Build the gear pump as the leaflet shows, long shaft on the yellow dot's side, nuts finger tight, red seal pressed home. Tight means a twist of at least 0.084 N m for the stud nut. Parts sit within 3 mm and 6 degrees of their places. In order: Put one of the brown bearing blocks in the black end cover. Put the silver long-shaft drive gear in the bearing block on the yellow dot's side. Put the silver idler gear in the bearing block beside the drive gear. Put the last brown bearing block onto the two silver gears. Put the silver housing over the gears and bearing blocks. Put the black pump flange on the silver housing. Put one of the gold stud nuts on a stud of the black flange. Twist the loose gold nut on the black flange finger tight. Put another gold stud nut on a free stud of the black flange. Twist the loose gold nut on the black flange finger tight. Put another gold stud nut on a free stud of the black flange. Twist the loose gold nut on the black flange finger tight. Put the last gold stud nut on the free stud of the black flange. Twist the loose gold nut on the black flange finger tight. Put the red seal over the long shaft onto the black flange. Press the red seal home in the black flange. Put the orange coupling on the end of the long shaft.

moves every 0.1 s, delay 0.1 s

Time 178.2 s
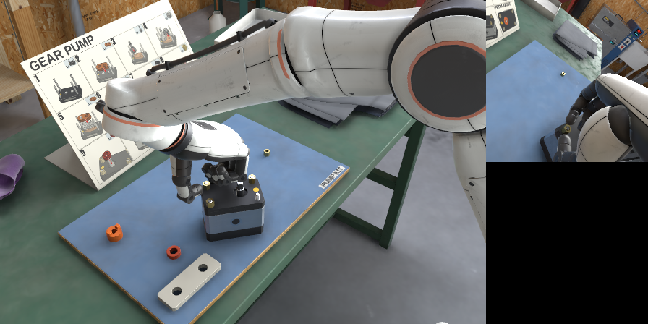C540 R483648410498600499563502578009t525545655i525588657m509562605r486557594l470555584e546538334

R502498501500488501500
R503499501500488500500
R502499500501493500500
R501499499501498501500
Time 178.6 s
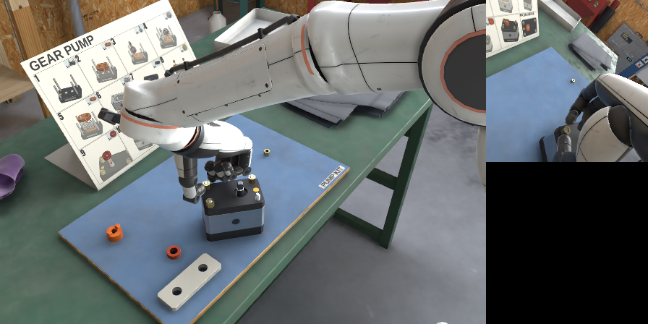C540 R483647411498600499547502588009t525545655i525589657m509562605r486557594l470555584e550535332

hold
R501499500500500500500
hold
hold
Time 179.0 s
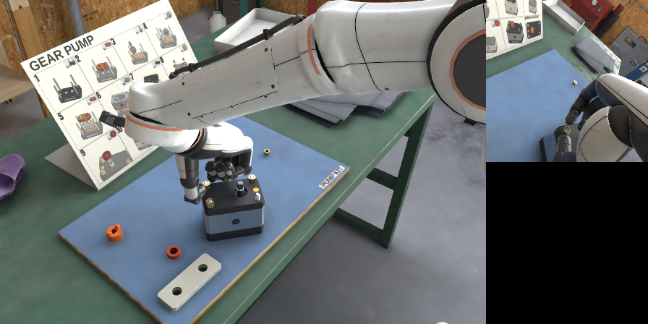C540 R483647411498600499547502588009t525545655i525588657m509562605r486557594l470555584e551535332

Rt500503500i500497500
Rt500505500i500495500
Ri500495500
Rt500503500i501495500
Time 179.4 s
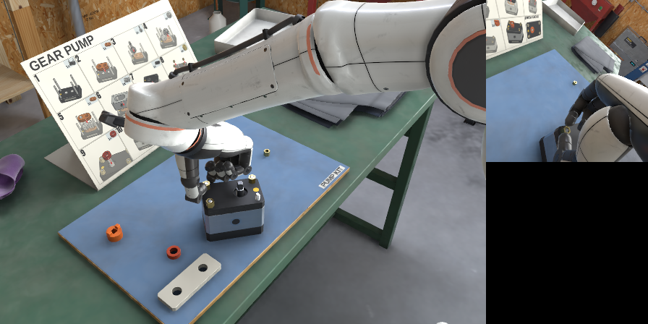C540 R483647411498600499547502588002t525550655i525584657m509562605r486557594l470555584e551535332

Rt500503500i501495500
Ri501494500
Rt500501499i500497498
Rt501508495i501491494m500500497r500501497l500501497
Rt502515491i503485490m500499495r500500496l501500496
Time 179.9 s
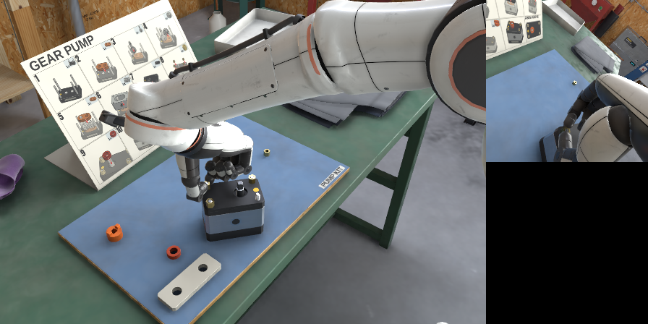C540 R483647411498600499547502588000t525550655i526581657m509562605r486557594l470555584e551535332

Rt502516491i503484490r500500496l501501496
Rt502517492i503483490m500500495r500500496l501501496
Rm500500495r500500496
R501500499m500500496r500501496l500501497
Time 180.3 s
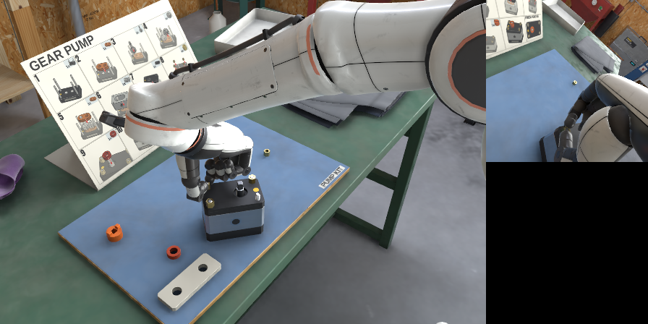C540 R483647411498600499547502588000t525552654i526580656m509562598r486557588l470557579e551535332

Rm500500496r500501496l500501497
Rm500500496r500501496l500501497
Rm500500496r500501496l500501497
Rm500501497l500501497
